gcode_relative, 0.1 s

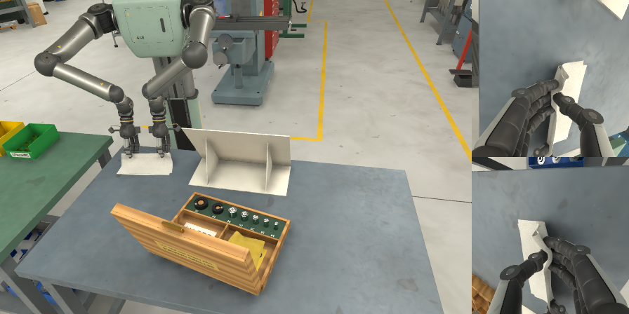R 432 -129 44, 39 0 -92, -92 0 -39, 0, tips 0 -10 144, 23 -3 145, 0 7 147, -23 0 145. L 433 25 43, 38 0 -93, 93 0 38, 0, tips 0 13 144, 23 4 145, 0 -3 148, -23 4 145. Base. Camera 1614 489 919, -79 -8 -61, -5 100 -7

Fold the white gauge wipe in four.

T1 G91 G1 X-5.8 Y0.6 Z-3.0 A0.2 B-1.0 C0.0 S0.0
T2 G91 G1 X-5.3 Y0.7 Z-2.5 A0.4 B-0.8 C0.5 S0.4
